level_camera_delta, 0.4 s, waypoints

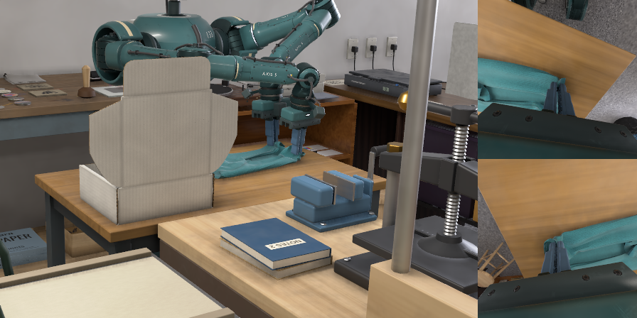R 178 526 1995, -5 100 9, -76 2 -65, 3. L 115 526 2080, 7 100 -7, 77 -1 64, 5. Base. Camera 561, 1 27 96, 100 -4 0

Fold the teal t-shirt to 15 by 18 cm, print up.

R489478491502500499503 L490479490501500498495 B500500500
